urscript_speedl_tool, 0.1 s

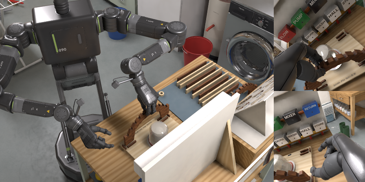R -140 1098 766, 80 57 18, 22 0 -98, 30, tips 15 16 124, 15 78 126, 7 44 74, -10 40 66, -21 39 60. L 18 1076 901, 5 100 3, -63 1 77, 7, tips 15 -36 125, 23 -58 125, 6 -57 126, -10 -43 56, -22 -42 51. Base. Camera 2107, -2 72 69, 100 2 0

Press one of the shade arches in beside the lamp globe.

speedl(in_tool([0.000, 0.000, 0.000, 0.00, 0.00, 0.00]), a=5) # right
rq_move(174) # right
set_thumb([0.000, 0.000, 0.000]) # right
set_index([0.000, 0.000, 0.000]) # right
set_middle([0.000, 0.000, 0.000]) # right
set_ring([0.000, 0.000, 0.000]) # right
set_little([0.000, 0.000, 0.000]) # right
speedl(in_tool([0.000, 0.000, 0.000, 0.00, 0.00, 0.00]), a=5) # left
rq_move(255) # left
set_thumb([0.000, 0.000, 0.000]) # left
set_index([0.000, 0.000, 0.000]) # left
set_middle([0.000, 0.000, 0.000]) # left
set_ring([0.000, 0.000, 0.000]) # left
set_little([0.000, 0.000, 0.000]) # left
set_base([0.000, 0.000, 0.00])
